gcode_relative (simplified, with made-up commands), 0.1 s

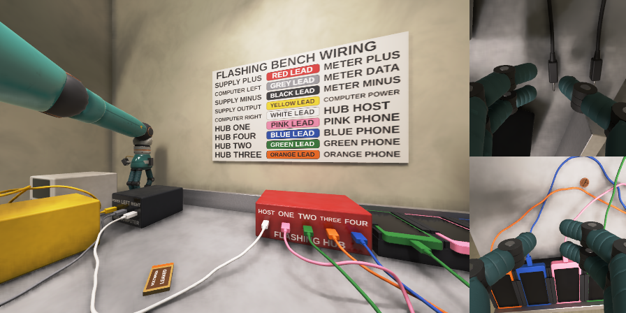R 447 -194 214, 0 0 -100, -21 98 0, 21, tips 0 -19 146, 12 19 147, -12 19 147. L 455 706 50, 0 0 -100, 89 46 0, 19, tips 0 19 145, 12 -18 146, -12 -18 146. Base. Head 36 0. Camera 172 53 188, 81 59 0, 59 -81 0

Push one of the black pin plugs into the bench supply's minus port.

T1 G91 G1 X0.0 Y0.0 Z0.0 A0.0 B0.0 C0.0 S21.5
T2 G91 G1 X0.5 Y0.9 Z-4.6 A0.0 B0.0 C-0.3 S19.5
